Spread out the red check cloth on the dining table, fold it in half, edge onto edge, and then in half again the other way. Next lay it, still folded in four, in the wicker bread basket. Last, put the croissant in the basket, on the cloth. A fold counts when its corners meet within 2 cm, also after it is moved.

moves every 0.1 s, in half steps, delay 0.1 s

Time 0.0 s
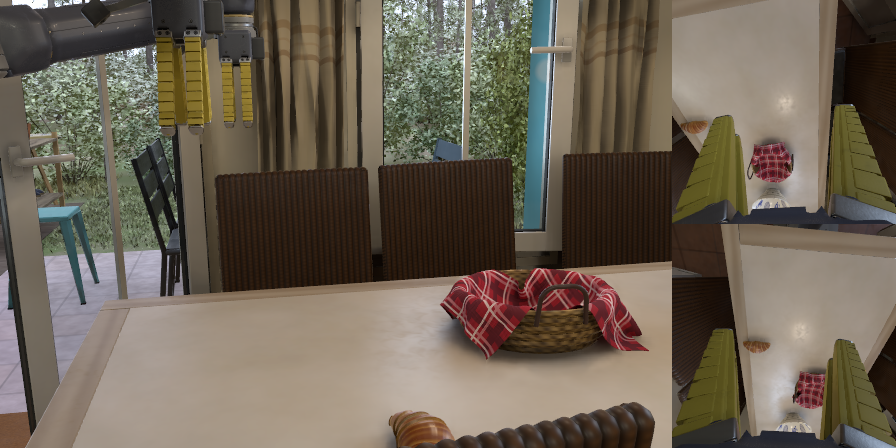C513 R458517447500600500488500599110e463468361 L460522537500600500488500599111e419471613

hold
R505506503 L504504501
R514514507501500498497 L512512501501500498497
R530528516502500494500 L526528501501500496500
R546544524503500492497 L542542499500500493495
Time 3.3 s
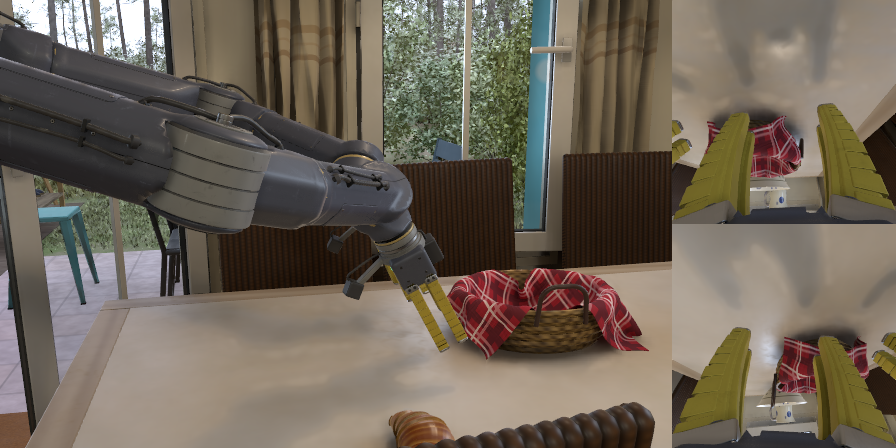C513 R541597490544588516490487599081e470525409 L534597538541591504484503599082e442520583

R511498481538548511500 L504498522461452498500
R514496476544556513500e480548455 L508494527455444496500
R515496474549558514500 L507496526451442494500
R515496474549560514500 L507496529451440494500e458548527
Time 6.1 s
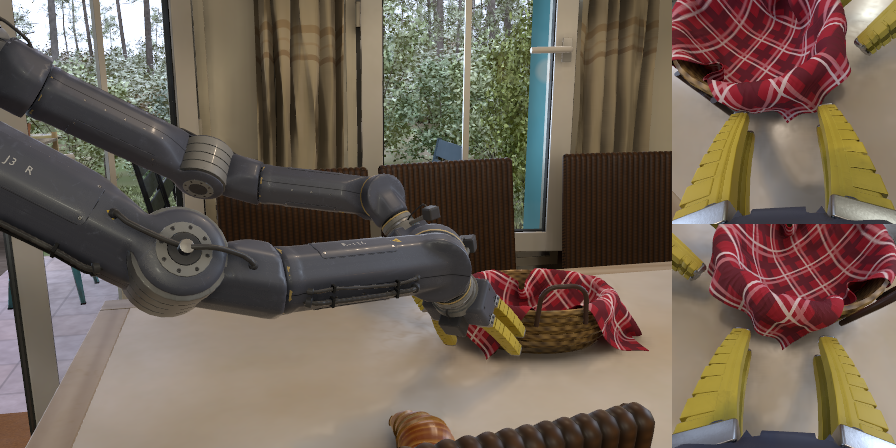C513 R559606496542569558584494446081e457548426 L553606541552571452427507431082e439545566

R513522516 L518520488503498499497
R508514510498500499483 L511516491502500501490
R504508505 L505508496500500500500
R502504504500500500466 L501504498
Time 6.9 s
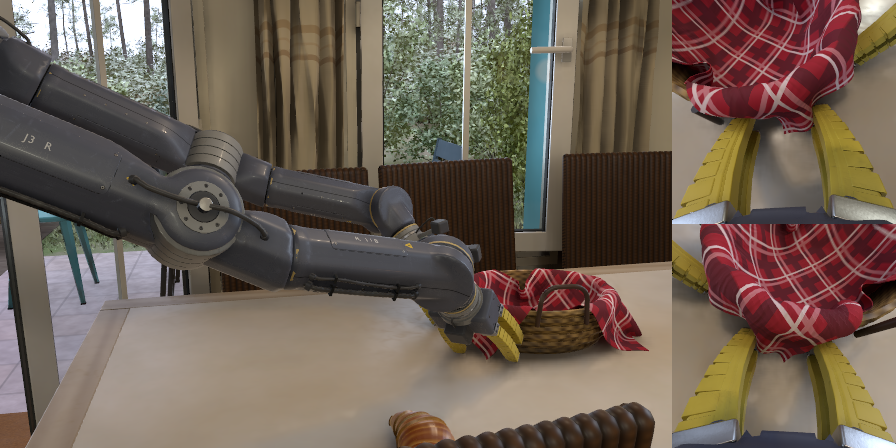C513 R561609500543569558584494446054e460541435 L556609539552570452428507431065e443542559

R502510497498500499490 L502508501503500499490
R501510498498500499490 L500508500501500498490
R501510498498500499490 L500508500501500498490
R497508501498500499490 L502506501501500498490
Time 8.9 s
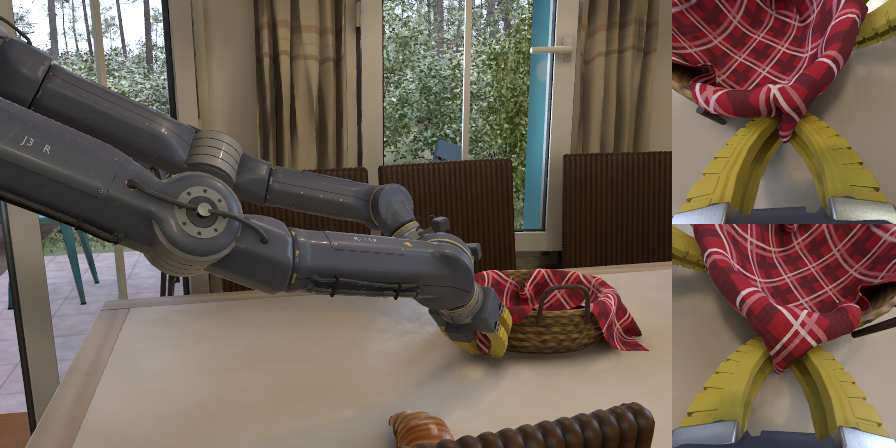C513 R561608499543570558584493446009e459543433 L556608539552571453428507431002e442542560

hold
hold
hold
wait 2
R500502500500500500506 L500502500500500500506
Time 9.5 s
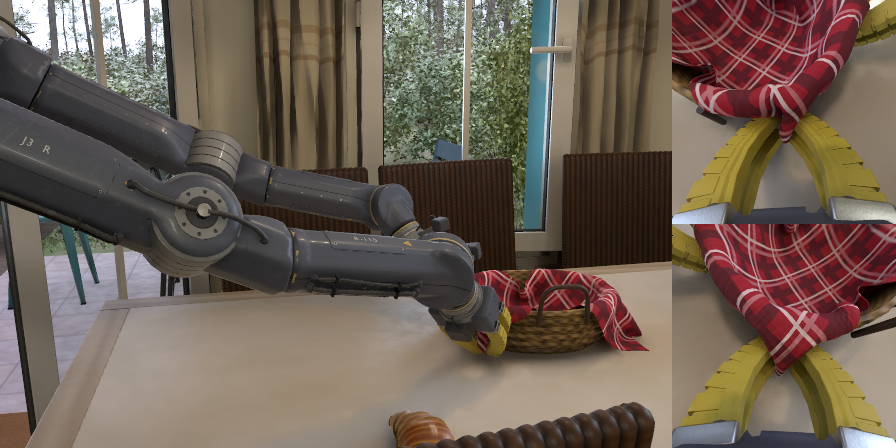C513 R561608499543569558584493446001e459543433 L556608539552571453428507431002e442542560

R500504500
L500502500
R500502500 L500502500
R500500500 L500502500500500500495
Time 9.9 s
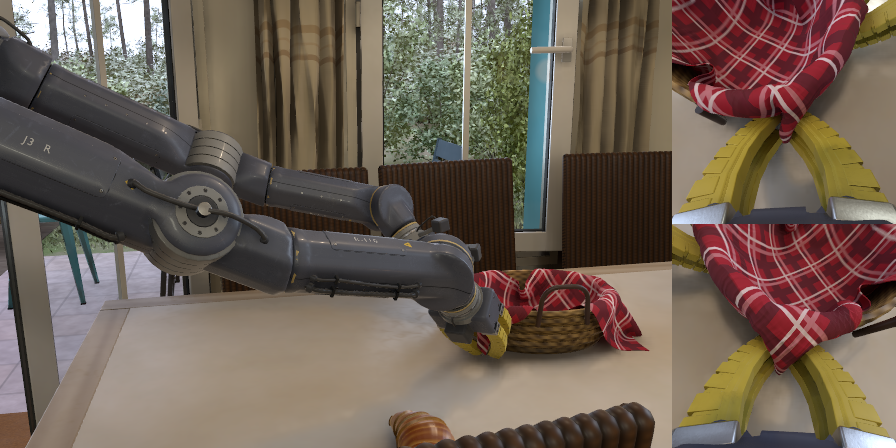C513 R561609499543569558584493446006e459543434 L556609539552571453428507431005e443542560

L500498500
R500498500
R500496500 L500496500
L500498500
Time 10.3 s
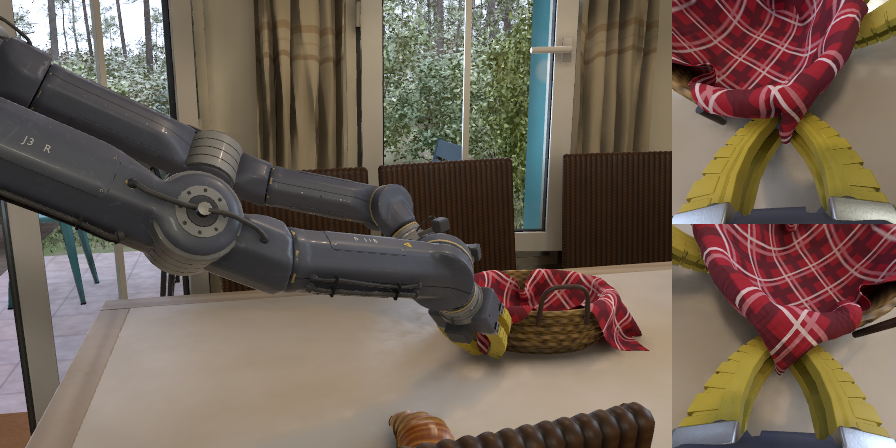C513 R561608499543569558584493446006e459543433 L556608539552571453428507431000e442542560

R500496500
L500498500
hold
hold
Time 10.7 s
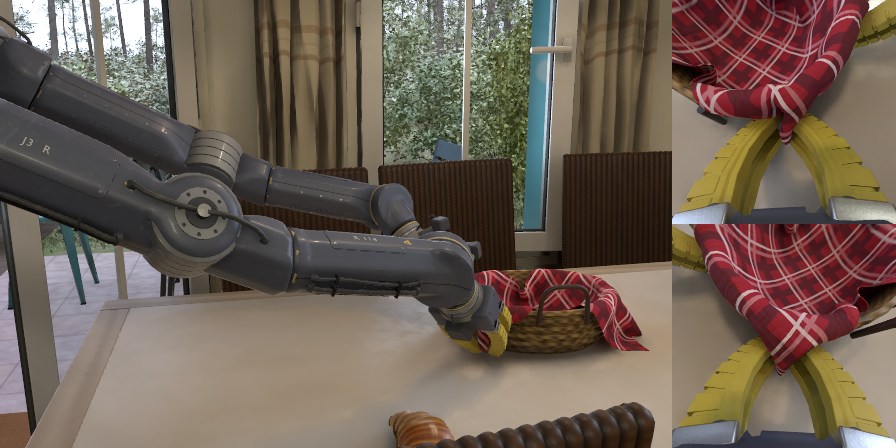C513 R561608499543569558584493446006e459543433 L556608539552571453428507431000e442542560

hold
L500500500
hold
hold
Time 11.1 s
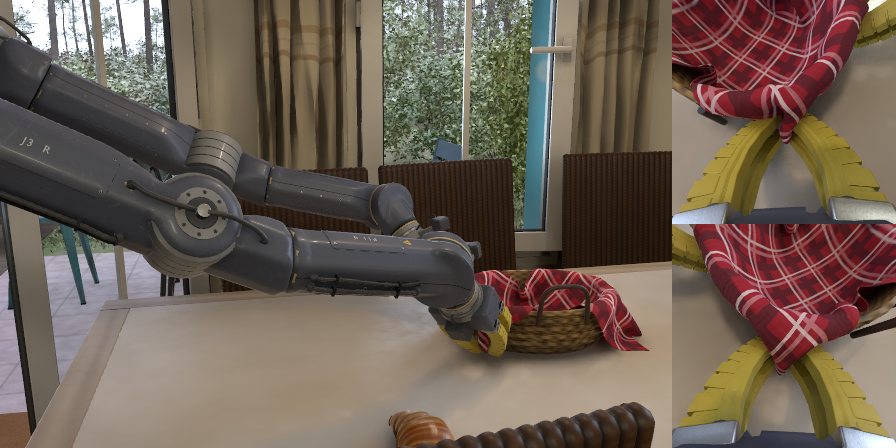C513 R561608499543569558584493446006e459543433 L556608539552571453428507431000e442542561

hold
hold
hold
hold
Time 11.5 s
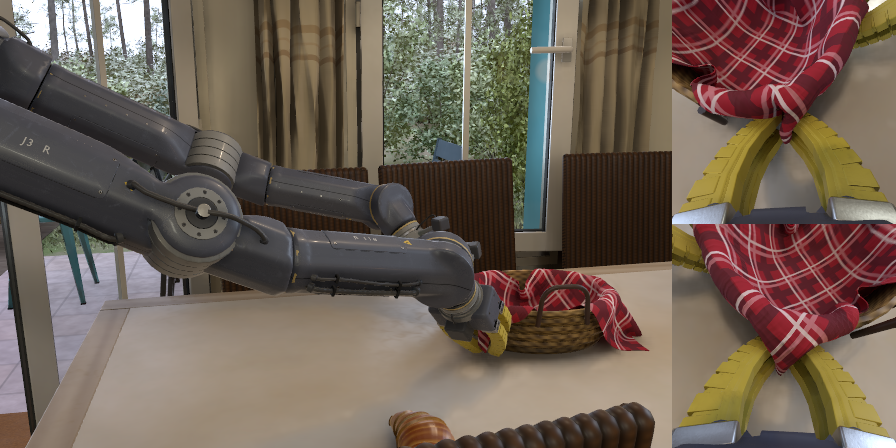C513 R561608499543569558584493446006e459543433 L556608539552571453428507431000e442542561

hold
hold
hold
hold
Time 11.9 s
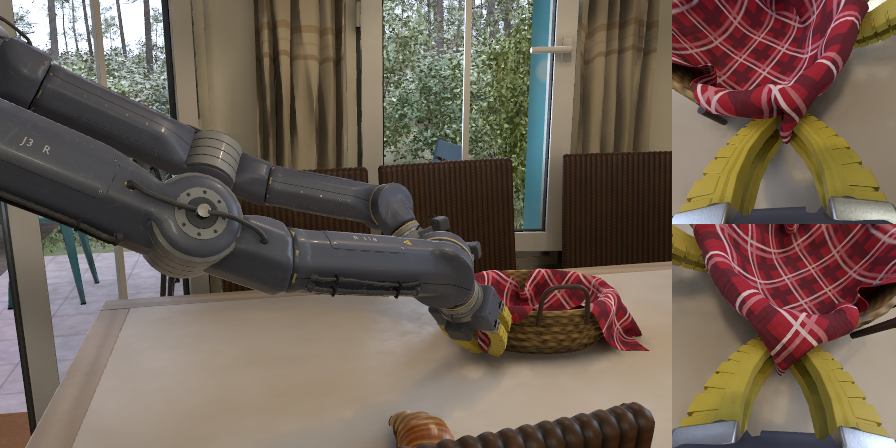C513 R561608499543569558584493446006e459543433 L556608539552571453428507431000e442542561

hold
hold
hold
hold
hold
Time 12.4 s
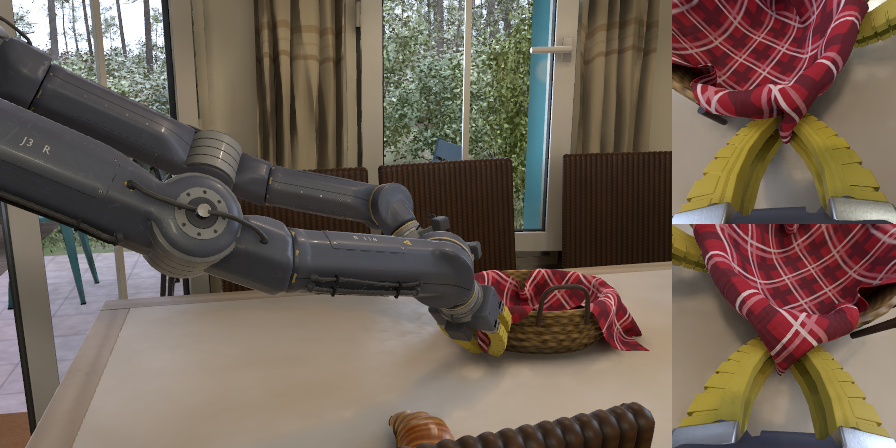C513 R561608499543569558584493446006e459543433 L556608539552571453428507431000e442542561

hold
hold
hold
hold
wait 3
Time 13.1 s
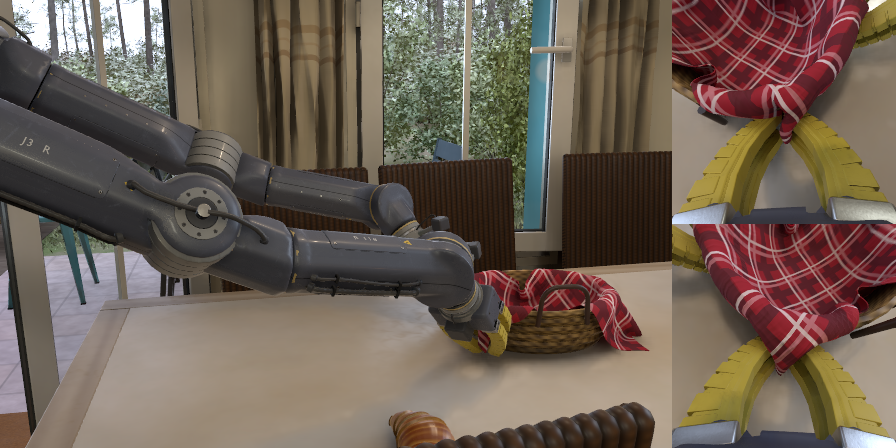C513 R561608499543569558584493446006e459543433 L556608539552571453428507431000e442542561

hold
hold
hold
hold
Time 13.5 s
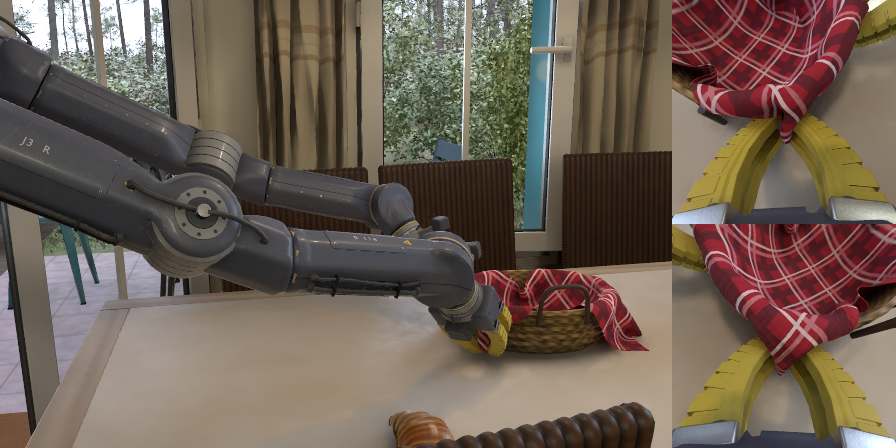C513 R561608499543569558584493446006e459543433 L556608539552571453428507431000e442542561

hold
hold
hold
hold
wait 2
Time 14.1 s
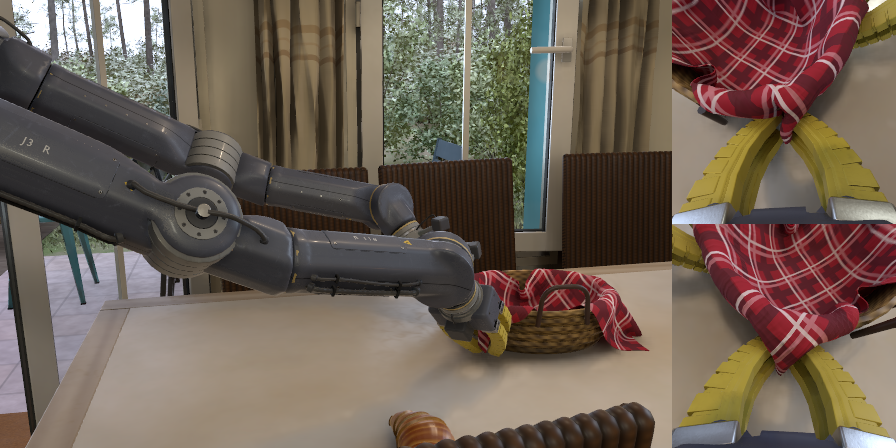C513 R561608499543569558584493446006e459543433 L556608539552571453428507431000e442542561

hold
hold
hold
hold
hold
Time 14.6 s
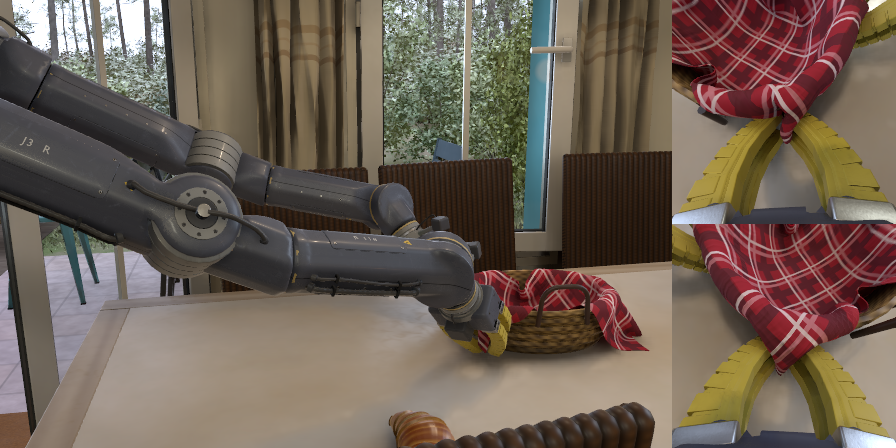C513 R561608499543569558584493446006e459543433 L556608539552571453428507431000e442542561

R500502500500500500497
R500504500
hold
R500502500
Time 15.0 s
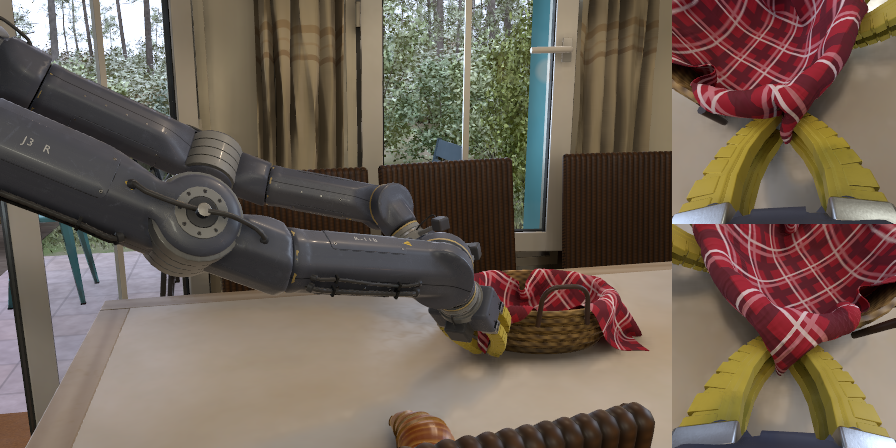C513 R561608499543569558584493446000e459543433 L556608539552571453428507431000e442542561

hold
R500500500
R500496500
hold
